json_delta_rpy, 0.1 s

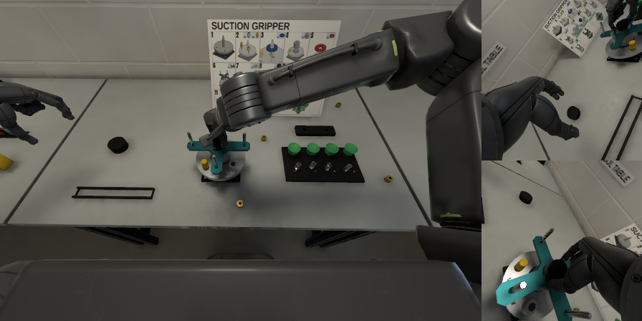R 419 61 135, 1 0 -100, 81 59 0, 21, tips 12 16 104, 12 63 106, 6 37 53, -8 34 48, -18 35 44. L 381 400 222, 0 0 -100, -91 42 0, 64, tips 12 -1 105, 20 -78 105, 5 -78 105, -9 -34 56, -18 -33 50. Base. Head 0 57. Camera 123 2 494, 54 0 -84, 0 -100 0

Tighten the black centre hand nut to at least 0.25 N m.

{"right": {"position": {"x": -0.3, "y": 0.4, "z": -0.5}, "rotation": {"roll": -0.3, "pitch": -0.1, "yaw": 10.3}, "grip": 0.27, "thumb": {"thumb_x": -0.1, "thumb_y": -1.1, "thumb_z": 0.1}, "index": {"index_x": -0.1, "index_y": 1.1, "index_z": 0.1}}, "left": {"grip": 0.80}}
